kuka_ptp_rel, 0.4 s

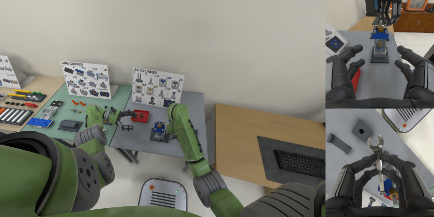R joints -30 -17 52 79 118 149 15, 414 -14 154, 2 0 -100, -68 73 -2, 4, tips 18 -12 146, 18 8 145, -18 9 145, -18 -9 145. L joints 39 18 38 13 134 -165 41, 462 257 159, 0 -97 -26, -100 0 0, 72, tips 18 44 147, 18 -44 147, -18 -43 147, -18 44 146. Torso joints 825. Base. Camera 109 10 842, 58 8 -81, 14 -99 0

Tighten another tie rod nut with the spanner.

R: PTP_REL {A1 -1.14, A2 -0.07, A3 -0.68, A4 1.03, A5 -0.52, A6 0.36, A7 3.32}
R: GRIP(0.0)
R: SET_thumb({thumb_x 0.7, thumb_y 0.1, thumb_z -0.7})
R: SET_index({index_x 1.0, index_y -2.9, index_z -4.2})
R: SET_middle({middle_x 1.0, middle_y -0.1, middle_z -1.0})
R: SET_ring({ring_x 1.0, ring_y 0.9, ring_z 0.0})
L: PTP_REL {A1 0.10, A2 -0.15, A3 0.34, A4 -0.25, A5 0.16, A6 -0.23, A7 0.06}
L: GRIP(71.9)
